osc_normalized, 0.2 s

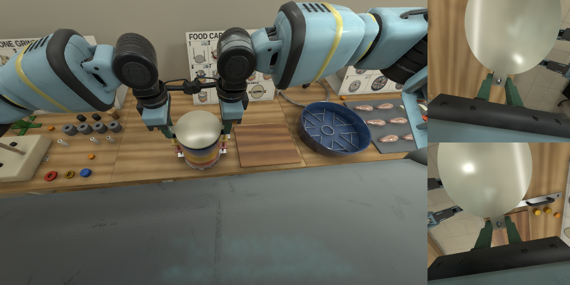R 416 -73 191, 0 0 -100, 100 -1 0, 28. L 418 105 190, 0 0 -100, -100 1 0, 28. Base. Head -6 60. Camera 152 -7 550, 49 -5 -87, -10 -99 0

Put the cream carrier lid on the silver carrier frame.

[0.000, -0.005, -0.013, 0.000, 0.000, 0.000, 1.00, 0.006, -0.006, -0.017, 0.000, 0.000, 0.000, 0.68, 0.000, 0.000, 0.000, 0.000, 0.000]
